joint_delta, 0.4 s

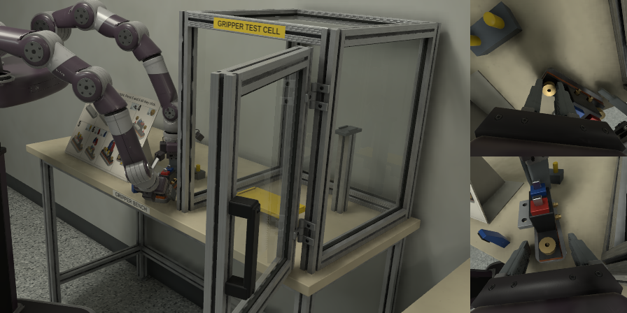R joints -2 96 14 50 81 52 26, 500 1 21, 7 78 -62, 100 -9 0, 76. L joints -9 71 26 56 -1 26 -155, 509 119 47, 0 0 -100, 27 -96 -1, 27. Torso joints 901. Base. Camera 965 -1600 711, -13 94 -32, 99 16 4

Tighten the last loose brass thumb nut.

R525456522540491505476501 L503463507527500504510499 B500500500
